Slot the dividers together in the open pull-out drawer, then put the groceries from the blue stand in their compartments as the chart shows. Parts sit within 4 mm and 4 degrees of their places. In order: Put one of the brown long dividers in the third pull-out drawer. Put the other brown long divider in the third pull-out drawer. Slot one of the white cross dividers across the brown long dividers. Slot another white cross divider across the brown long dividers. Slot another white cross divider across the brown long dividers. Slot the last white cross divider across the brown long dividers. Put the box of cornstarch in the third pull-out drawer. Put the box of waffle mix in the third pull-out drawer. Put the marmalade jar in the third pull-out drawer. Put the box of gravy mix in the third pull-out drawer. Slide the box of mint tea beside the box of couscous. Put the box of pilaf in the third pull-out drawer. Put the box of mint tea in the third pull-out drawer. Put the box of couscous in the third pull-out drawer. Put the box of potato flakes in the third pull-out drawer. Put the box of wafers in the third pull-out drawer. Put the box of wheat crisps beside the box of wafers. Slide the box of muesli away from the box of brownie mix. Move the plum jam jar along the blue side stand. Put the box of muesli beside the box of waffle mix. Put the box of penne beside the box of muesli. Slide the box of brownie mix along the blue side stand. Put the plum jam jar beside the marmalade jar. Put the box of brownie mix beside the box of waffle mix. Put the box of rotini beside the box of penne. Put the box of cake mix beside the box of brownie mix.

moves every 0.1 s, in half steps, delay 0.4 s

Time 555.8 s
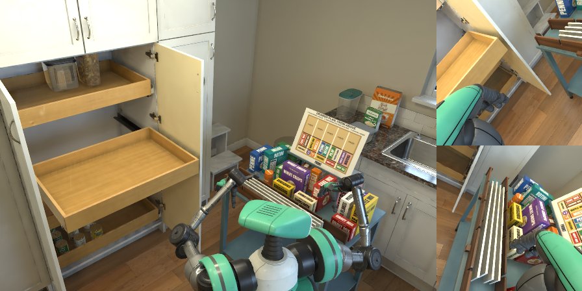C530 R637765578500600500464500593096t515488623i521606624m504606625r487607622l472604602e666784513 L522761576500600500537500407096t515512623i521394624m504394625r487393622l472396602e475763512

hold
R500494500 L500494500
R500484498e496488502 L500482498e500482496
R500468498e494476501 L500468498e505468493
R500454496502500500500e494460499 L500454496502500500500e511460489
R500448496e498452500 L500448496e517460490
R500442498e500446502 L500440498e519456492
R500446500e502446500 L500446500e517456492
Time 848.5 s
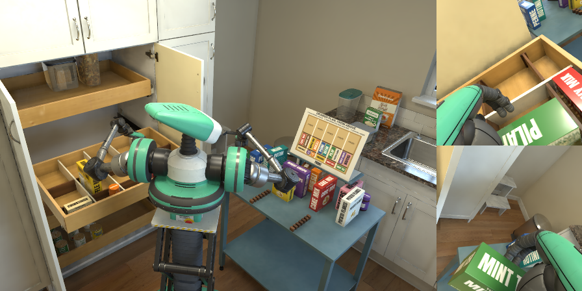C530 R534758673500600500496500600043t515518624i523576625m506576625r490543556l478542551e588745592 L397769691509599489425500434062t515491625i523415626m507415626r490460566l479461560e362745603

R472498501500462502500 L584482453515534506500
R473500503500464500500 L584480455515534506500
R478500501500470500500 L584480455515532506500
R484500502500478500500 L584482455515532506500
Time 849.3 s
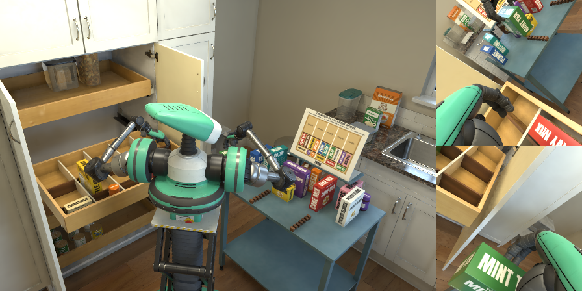C530 R523759674500600499448501585043t515518624i523576625m506576625r490543556l478542551e586745596 L428758674500600510404502471062t515491625i523415626m507415626r490460566l479461559e363746603

L526494487504510500500
hold
hold
L498500500500500500500
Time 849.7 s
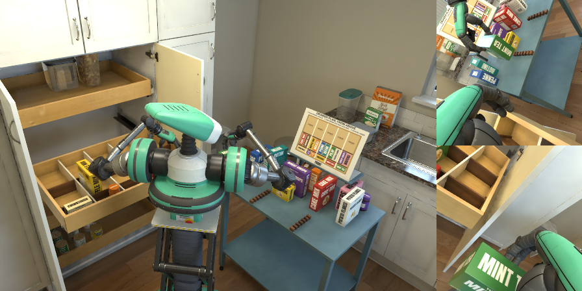C530 R523759674500600500446500584043t515518624i523576625m506576625r490543556l478542551e585745596 L442754667499598520400500491062t515491625i523415626m507415626r490460566l479461559e366748607

hold
hold
hold
hold
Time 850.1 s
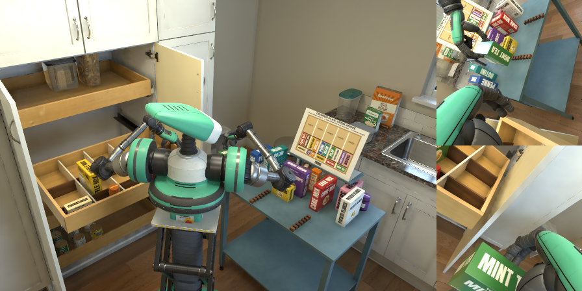C530 R523759674500600500446500584043t515518624i523576625m506576625r490543556l478542551e586745596 L444754666499598521400500494062t515491625i523415626m507415626r490460566l479461559e367748609

hold
R498498498 B501501506
B502502520
R498500500 B504504537
R498500502498500498500 B505505547
B506506547
B504505537
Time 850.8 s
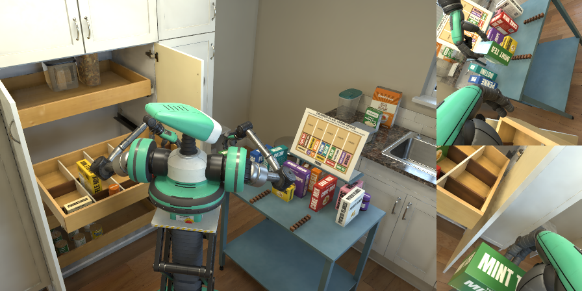C530 R522759675500600500445500584043t515518624i523576625m506576625r490543556l478542551e585745597 L444754665499598521400500494062t515491625i523415626m507415626r490460566l479461559e367748608

B502503519
hold
hold
hold
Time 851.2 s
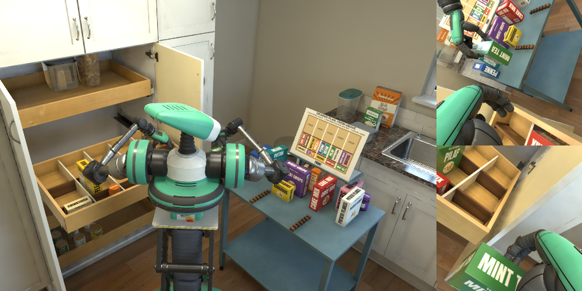C530 R507759681501600500436501577043t515518624i523576625m506576625r490543556l478542551e579745612 L430754663496598520402500482062t515491625i523415626m507415626r490460566l479461559e361748597

hold
hold
hold
hold
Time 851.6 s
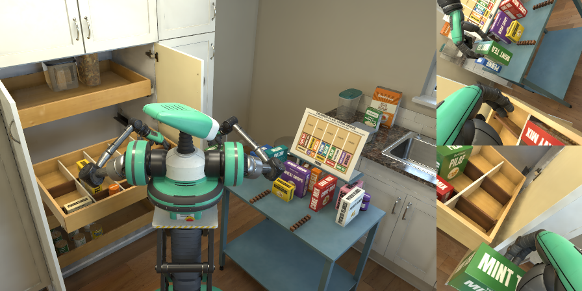C530 R503759683501600500433501575043t515518624i523576625m506576625r490543556l478542551e577745616 L426754662496598520402500479061t515491625i523415626m507415626r490460566l479461559e359748594

hold
R477502505
R450506514
R423510521
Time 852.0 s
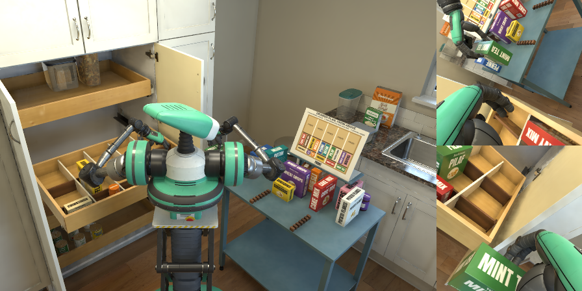C530 R503759683501600500433501575043t515518624i523576625m506576625r490543556l478542551e577745616 L426754662496598520402500479061t515491625i523415626m507415626r490460566l479461559e359748594

R408510526
R402512525
R402512525
R404512525500498502500
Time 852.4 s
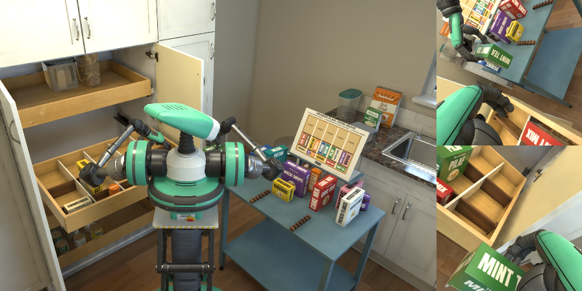C530 R498759684500600500433501575043t515518624i523576625m506576625r490543556l478542551e573746619 L427754662496598520402500479061t515491625i523415626m507415626r490460566l479461559e359748594

R402512525
R404512525
R411510524
R427508518
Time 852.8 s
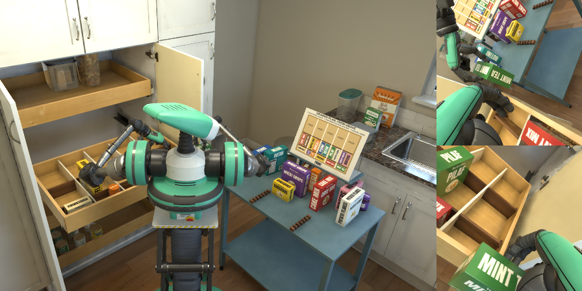C530 R479762690501600499433501574043t515518624i523576625m506576625r490543556l478542551e558748629 L426754662496598520402500479061t515491625i523415626m507415626r490460566l479461559e359748594

R448506512
R473504507
hold
hold
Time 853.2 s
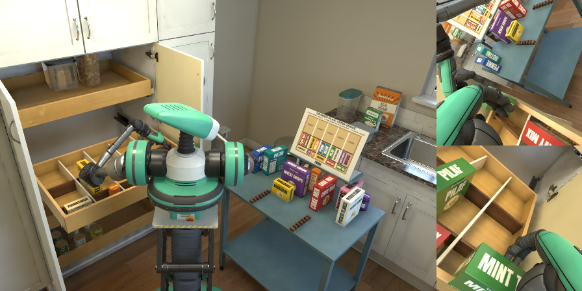C530 R460765695500600498432501574043t515518624i523576625m506576625r490543556l478542551e542747635 L426754662496598520402500479061t515491625i523415626m507415626r490460566l479461559e359748594

hold
R500524498502500500500
R500548496504502500500
R500568496
